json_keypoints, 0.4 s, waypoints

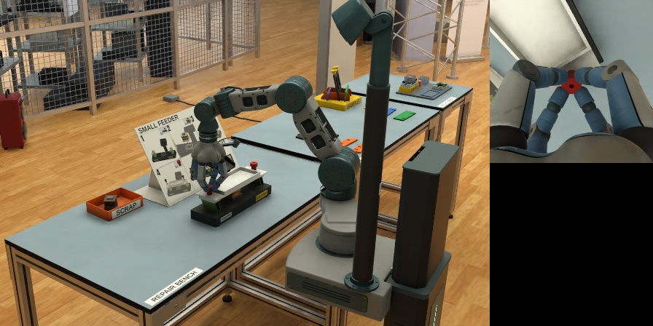R 562 -57 132, 0 0 -100, -13 99 0, 18, tips 0 -19 156, 19 0 157, 0 19 157, -18 0 156. Base. Camera -512 1510 995, 47 -79 -38, -86 -51 0
{"arm": {"points": [562.3, -57.3, 252.2, 564.6, -76.0, 132.2, 559.5, -38.0, 132.3], "thumb": [0.0, -18.6, 155.8], "index": [19.0, 0.0, 156.5], "middle": [0.0, 18.8, 156.7], "ring": [-18.4, 0.0, 156.2]}, "base": [0.0, 0.0, 0.000]}

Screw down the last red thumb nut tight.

{"arm": {"points": [561.9, -57.6, 253.1, 553.4, -65.1, 133.1, 570.8, -49.1, 133.1], "thumb": [0.0, 16.7, 128.6], "index": [-30.9, 0.0, 107.1], "middle": [0.0, -31.0, 106.3], "ring": [30.4, 0.0, 107.8]}}
